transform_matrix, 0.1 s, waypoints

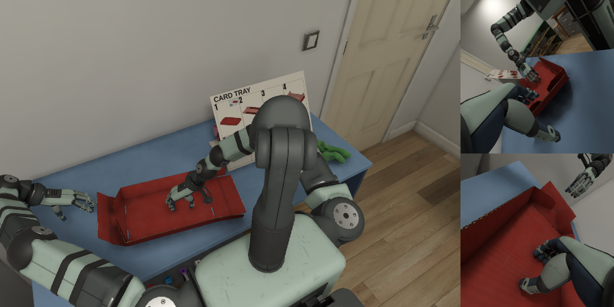R 479 38 14, 0 0 -100, 39 92 0, 47, tips 11 8 104, 18 66 105, 3 69 105, -10 70 102. L 542 350 115, -3 -16 -99, 20 97 -16, 73, tips 13 1 105, 18 -83 106, 3 -86 105, -11 -85 102. Base. Camera -152 192 911, 62 -34 -71, -48 -88 0
right matrix: -0.920 0.391 0.001 0.479 0.391 0.920 0.001 0.038 -0.001 0.002 -1.000 0.014; gripper: 0.047; thumb: 0.011 0.008 0.104; index: 0.018 0.066 0.105; middle: 0.003 0.069 0.105; ring: -0.010 0.070 0.102
left matrix: -0.980 0.196 -0.025 0.542 0.198 0.967 -0.161 0.350 -0.007 -0.163 -0.987 0.115; gripper: 0.073; thumb: 0.013 0.001 0.105; index: 0.018 -0.083 0.106; middle: 0.003 -0.086 0.105; ring: -0.011 -0.085 0.102
base: 0.000 0.000 0.000

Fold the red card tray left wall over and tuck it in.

right matrix: -0.921 0.390 -0.004 0.477 0.390 0.921 -0.001 0.036 0.003 -0.003 -1.000 0.006; gripper: 0.046; thumb: 0.012 0.010 0.105; index: 0.018 0.069 0.106; middle: 0.003 0.068 0.105
left matrix: -0.980 0.194 -0.033 0.542 0.197 0.966 -0.166 0.354 0.000 -0.169 -0.986 0.107; gripper: 0.067; thumb: 0.013 -0.001 0.105; index: 0.018 -0.078 0.105; middle: 0.003 -0.078 0.105; ring: -0.011 -0.076 0.102
